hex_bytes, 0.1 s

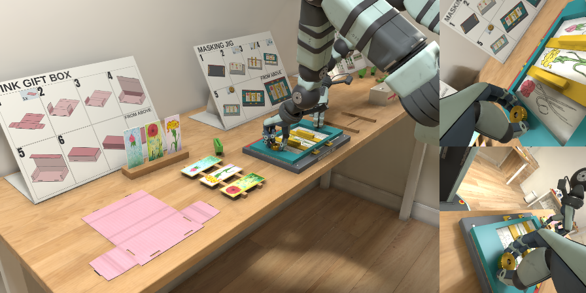R 321 485 1205, 0 100 0, -36 0 -93, 22, tips 11 20 104, 20 55 106, 5 56 105, -8 35 48. L 160 485 1033, 0 100 0, 64 0 -77, 22, tips 13 -21 104, 21 -55 106, 5 -57 105, -8 -35 48. Base. Camera 531, 0 43 90, 100 0 0

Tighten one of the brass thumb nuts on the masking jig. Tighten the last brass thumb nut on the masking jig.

8047FD8057FF801A52E888008008008008008008008008008008008008027FB7FA7FE805A5BEA4800800800800800800800800800800800800800800800
